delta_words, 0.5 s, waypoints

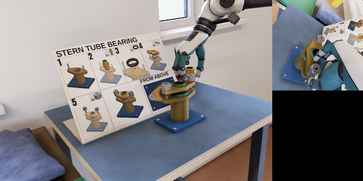R 156 237 747, 0 100 0, -91 0 -40, 40, tips 15 19 124, 23 74 125, 7 74 125, -10 40 66, -22 39 59. Base. Camera 383, -3 34 94, 100 9 0

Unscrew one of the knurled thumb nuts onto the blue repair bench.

R near 1 cw 32t500500500l500500500 B500500500
